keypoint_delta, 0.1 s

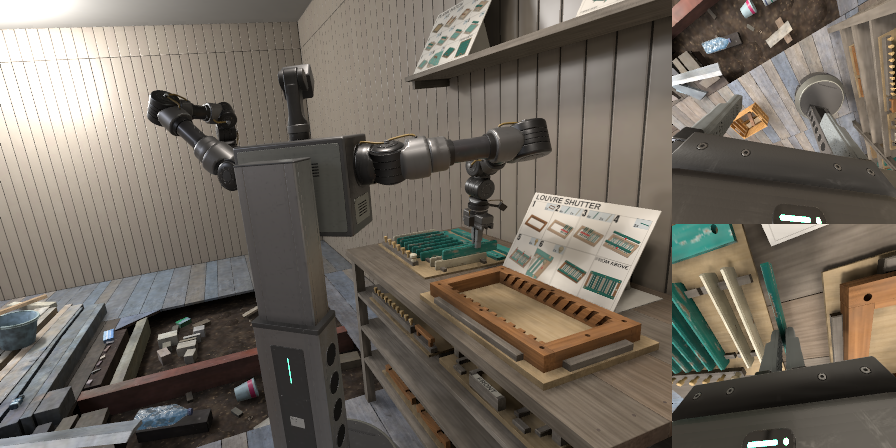R 458 442 1300, -3 99 11, 26 12 -96, 7. L -448 163 1598, 0 100 0, 92 0 -39, 110. Base. Camera 560, -3 24 97, 99 11 0

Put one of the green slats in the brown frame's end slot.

R515501434497498506493499520 L500500499500500501500499501 B500500500
